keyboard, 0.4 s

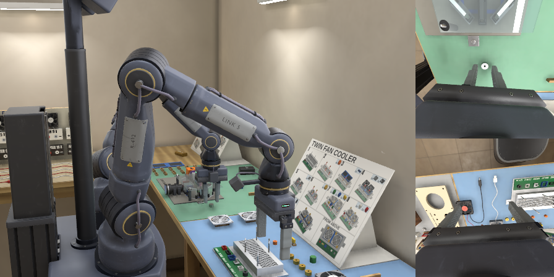R 143 444 948, 0 100 0, -30 0 95, 110. L 10 572 1590, 0 100 0, 97 0 22, 32. Base. Camera 605, 0 21 98, 100 0 0

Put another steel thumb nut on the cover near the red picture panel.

L> a1 f11 w2 k1
